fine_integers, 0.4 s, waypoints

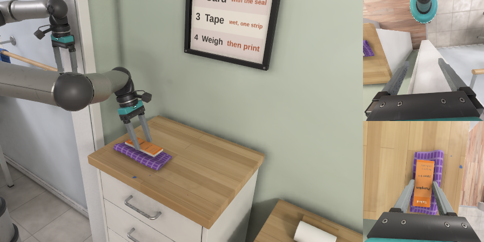R 383 -428 1062, 3 -36 -93, -100 -1 -2, 48. L 399 -39 1220, 0 0 -100, 0 100 0, 80. Camera -252 -1021 1617, 72 50 -48, 58 -82 3
38330,-42828,106168,20419,-20225,4032,4812,39914,-3922,122011,32,-31409,4,8000

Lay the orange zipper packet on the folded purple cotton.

38347,-42813,104968,20438,-20231,4047,3989,39899,-3925,122015,33,-31408,6,8000
